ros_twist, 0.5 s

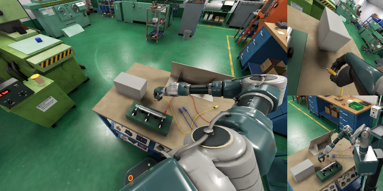R 451 -361 71, 0 1 -100, 100 3 0, 10, tips 14 31 124, 24 56 125, 6 54 125, -10 43 56, -22 42 51. Base. Head -30 52. Camera 117 -43 686, 53 -30 -79, -50 -87 0

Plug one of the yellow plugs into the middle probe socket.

twist: {linear: {x: -0.034, y: 0.048, z: -0.025}, angular: {x: 0.01, y: 0.00, z: 0.70}}
gripper: {position: 0.000}
thumb: {thumb_x: 0.000, thumb_y: 0.000, thumb_z: 0.000}
index: {index_x: 0.000, index_y: 0.000, index_z: 0.000}
middle: {middle_x: 0.000, middle_y: 0.000, middle_z: 0.000}
ring: {ring_x: 0.000, ring_y: 0.000, ring_z: 0.000}
little: {little_x: 0.000, little_y: 0.000, little_z: 0.000}
cmd_vel: {linear: {x: 0.000, y: 0.000}, angular: {z: 0.000}}
head: {pan: 0.00, tilt: 0.00}
